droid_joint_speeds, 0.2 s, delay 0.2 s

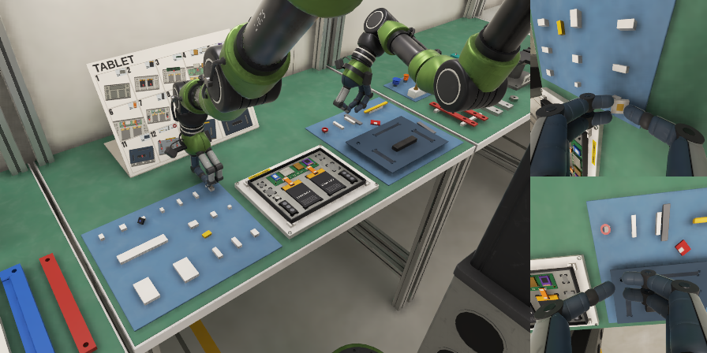R joints 21 10 84 39 -106 76, 504 -310 103, 0 0 -100, 0 -100 0, 8, tips 0 -13 129, 12 12 131, -12 12 131. L joints -11 36 29 -3 -57 -166, 558 123 10, -53 0 -85, 85 4 -53, 12, tips 0 15 130, 12 -14 131, -12 -15 131. Torso joints 814. Base. Camera -180 516 722, 61 -47 -64, -60 -80 2

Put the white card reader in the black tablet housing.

[0.00, 0.00, 0.00, 0.00, 0.00, 0.00, 0.94, 0.000, 0.000, 0.000, 0.000, 0.000, 0.000, 0.000, 0.000, 0.000, 0.00, -0.01, 0.02, 0.00, -0.01, 0.00, 1.00, 0.000, -0.005, -0.003, 0.000, 0.005, -0.003, 0.000, 0.005, -0.001, 0.000, 0.000, 0.000, 0.00]
